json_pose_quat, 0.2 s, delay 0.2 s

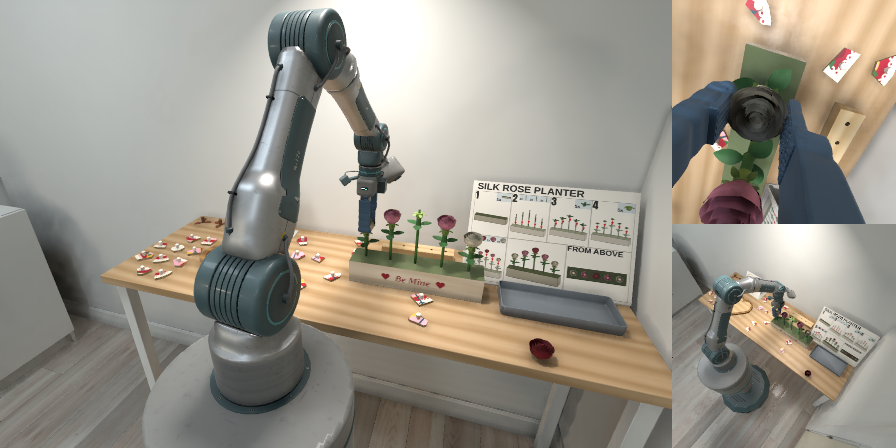R 563 -87 169, 0 0 -100, 100 -5 0, 43. Base. Camera -375 -263 600, 87 26 -41, 27 -96 -2
{"arm": {"position": [0.563, -0.087, 0.169], "rotation": [0.000, -0.725, -0.689, -0.002], "gripper": 0.043}, "base": [0.000, 0.000, 0.000]}

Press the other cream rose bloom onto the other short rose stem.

{"arm": {"position": [0.564, -0.087, 0.177], "rotation": [0.001, -0.725, -0.689, -0.002], "gripper": 0.034}}
